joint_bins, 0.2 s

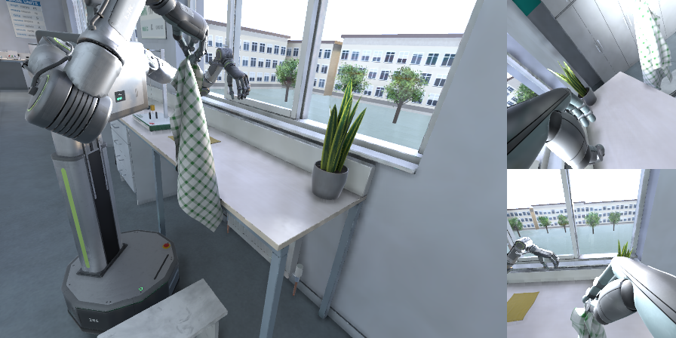R joints 57 59 126 104 -85 60, 473 -192 1384, -22 59 -78, 87 47 11, 0, tips 17 50 146, 26 57 149, 2 57 149, -15 57 145, -33 59 130. L joints 32 65 124 86 -81 3, 550 338 1195, 14 -9 -99, -68 72 -16, 46, tips 18 -24 148, 25 -88 149, 5 -87 149, -15 -89 145, -33 -90 130. Torso joints 797. Camera 738 -1000 1380, -4 91 -41, 99 8 9

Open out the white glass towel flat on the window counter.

150 115 124 120 120 152 0 128 128 128 128 128 128 128 128 128 128 128 128 128 128 128 120 142 128 147 143 115 102 128 128 128 128 128 128 128 128 128 128 128 128 128 128 128 128
